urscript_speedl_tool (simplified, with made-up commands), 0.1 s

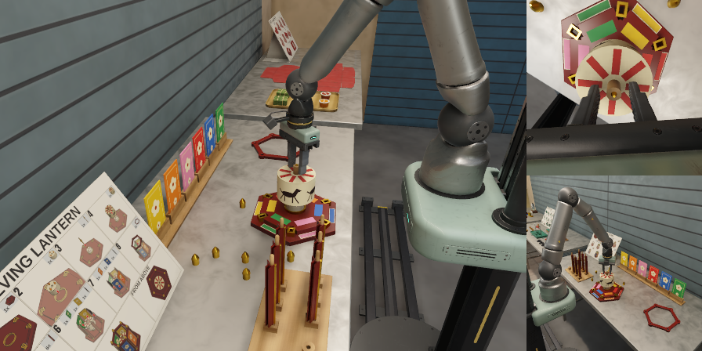R 89 527 926, -1 100 0, -55 0 84, 36. Base. Camera 1514, 0 52 86, 100 0 0

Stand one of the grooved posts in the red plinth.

speedl(in_tool([0.051, -0.084, -0.079, 0.01, -0.01, 0.18]), a=5)
rq_move(170)
set_base([0.000, 0.000, 0.00])
